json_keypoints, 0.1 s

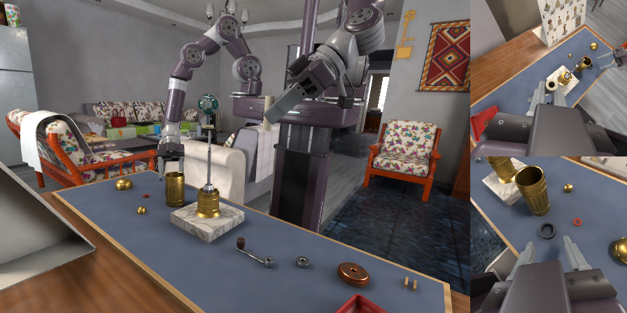R 385 -245 57, 45 55 -71, 78 -63 0, 58. L 468 176 309, 45 -55 -70, -78 -63 0, 17. Base. Camera 894 413 344, -78 -58 -25, -61 79 5
{"right": {"points": [331.2, -311.7, 141.6, 354.4, -221.0, 57.0, 415.0, -270.0, 57.0]}, "left": {"points": [413.9, 241.6, 394.1, 453.3, 164.0, 309.5, 481.8, 187.1, 309.5]}, "base": [0.0, 0.0, 0.000]}

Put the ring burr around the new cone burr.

{"right": {"points": [352.5, -289.0, 129.2, 375.6, -198.3, 44.6, 436.2, -247.3, 44.5]}, "left": {"points": [414.3, 241.9, 393.9, 455.5, 165.8, 309.3, 480.4, 185.8, 309.3]}, "base": [0.0, -0.1, 0.000]}
